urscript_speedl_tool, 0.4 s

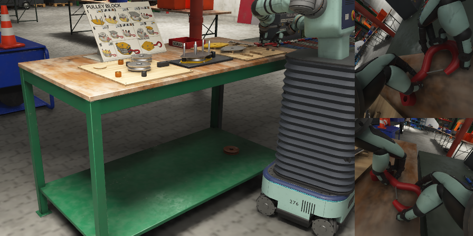R 597 387 2323, -49 85 -19, -36 0 93, 48, tips 13 -2 105, 13 80 105, 5 37 55. L 528 387 2321, 0 100 0, 2 0 -100, 5, tips 13 -26 104, 13 -52 104, 5 -36 56. Base. Camera 1248, 0 35 94, 100 -1 0

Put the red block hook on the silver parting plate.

speedl(in_tool([0.006, 0.000, -0.008, 0.00, 0.00, 0.00]), a=5) # right
rq_move(151) # right
set_thumb([-0.003, -0.001, -0.002]) # right
set_index([0.000, 0.000, 0.000]) # right
set_middle([0.000, 0.003, -0.004]) # right
speedl(in_tool([-0.001, 0.000, -0.008, 0.00, 0.00, 0.00]), a=5) # left
rq_move(255) # left
set_thumb([0.000, 0.000, 0.000]) # left
set_index([0.000, 0.000, 0.000]) # left
set_middle([0.000, -0.003, -0.004]) # left
set_base([0.000, 0.000, 0.000])
